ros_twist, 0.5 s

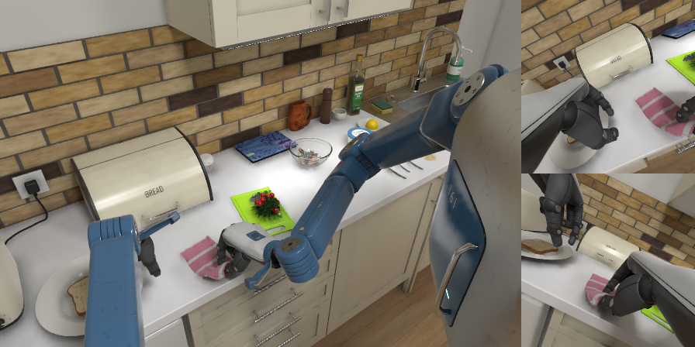R 614 -239 962, 46 -12 -88, 65 -63 42, 0, tips 21 55 176, 23 76 178, 9 64 89, -14 61 79, -32 60 72. L 775 -150 1029, -16 -17 -97, -72 69 0, 15, tips 21 -41 177, 30 -92 178, 1 -62 105, -15 -57 94, -31 -56 85. Camera 370 439 1765, 16 -80 -58, -98 -19 -2

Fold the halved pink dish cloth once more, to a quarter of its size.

right_twist: {linear: {x: -0.025, y: 0.024, z: -0.042}, angular: {x: -0.06, y: -0.05, z: 0.00}}
right_gripper: {position: 0.000}
right_thumb: {thumb_x: 0.000, thumb_y: 0.000, thumb_z: 0.000}
right_index: {index_x: 0.000, index_y: 0.000, index_z: 0.000}
right_middle: {middle_x: 0.000, middle_y: 0.000, middle_z: 0.000}
right_ring: {ring_x: 0.000, ring_y: 0.000, ring_z: 0.000}
right_little: {little_x: 0.000, little_y: 0.000, little_z: 0.000}
left_twist: {linear: {x: 0.000, y: 0.000, z: 0.000}, angular: {x: 0.00, y: 0.00, z: 0.00}}
left_gripper: {position: 0.015}
left_thumb: {thumb_x: 0.000, thumb_y: 0.000, thumb_z: 0.000}
left_index: {index_x: 0.000, index_y: 0.000, index_z: 0.000}
left_middle: {middle_x: 0.000, middle_y: 0.000, middle_z: 0.000}
left_ring: {ring_x: 0.000, ring_y: 0.000, ring_z: 0.000}
left_little: {little_x: 0.000, little_y: 0.000, little_z: 0.000}
